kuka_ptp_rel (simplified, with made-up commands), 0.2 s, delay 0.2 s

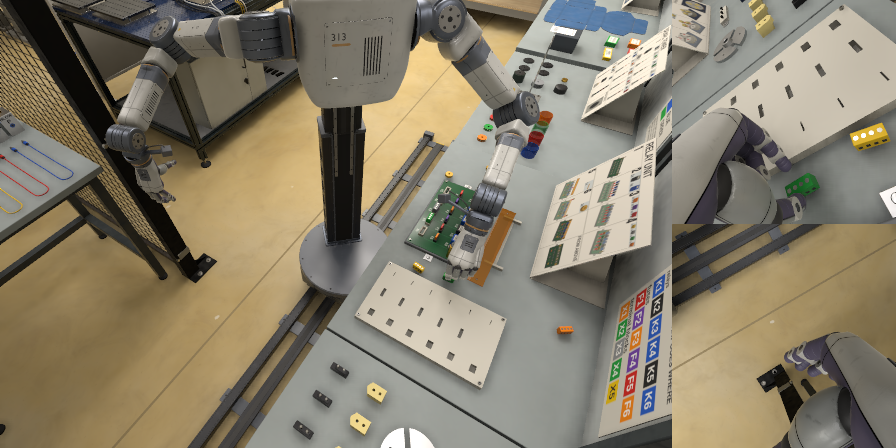R joints 107 134 -129 102 71 -75 -4, 62 -582 102, -66 24 -71, 67 -24 -71, 96, tips 15 -12 123, 21 106 124, 4 106 125, -13 107 122, -28 104 102. L joints 23 45 -48 98 48 -46 0, 513 194 49, 0 -1 -100, -79 61 -1, 12, tips 15 -28 124, 15 -66 125, 7 -43 74, -10 -41 66, -21 -39 60. Torso joints 820. Base. Camera 984 -191 910, -62 9 -78, 17 99 -2

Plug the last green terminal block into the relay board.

L: PTP_REL {A1 -0.22, A2 -0.49, A3 0.02, A4 -0.66, A5 -0.92, A6 0.32, A7 0.39}
L: GRIP(14.8)
L: SET_thumb({thumb_x 0.0, thumb_y 1.0, thumb_z 0.0})
L: SET_index({index_x 0.0, index_y -1.1, index_z 0.0})
